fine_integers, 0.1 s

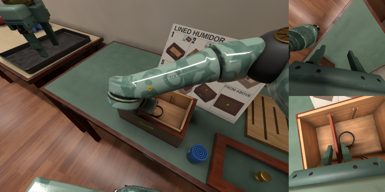R 436 51 84, 47 -18 -87, -34 -94 0, 26. L 484 388 271, 0 -1 -100, 99 17 0, 66. Base. Camera 165 13 472, 63 11 -77, 17 -99 0
43565,5076,8411,29017,-5118,7782,2594,48390,38808,27081,20231,24013,-86,6606,0,0,0

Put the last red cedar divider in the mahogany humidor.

43519,5084,10059,28999,-5083,7794,2594,48398,38790,27086,20241,24019,-83,6606,4,3,0
